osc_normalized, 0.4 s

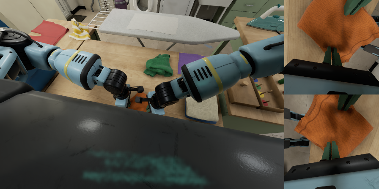R 329 11 822, 0 25 -97, 91 41 11, 4. L 337 126 822, -2 -11 -99, -100 -9 3, 6. Base. Head 11 63. Camera 163 13 1319, 45 9 -89, 20 -98 0

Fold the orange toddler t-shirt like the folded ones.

[0.019, -0.089, 0.003, -0.009, 0.004, 0.325, 0.86, -0.122, -0.093, -0.001, 0.000, -0.001, 0.325, 0.85, 0.000, 0.000, 0.000, 0.000, 0.000]
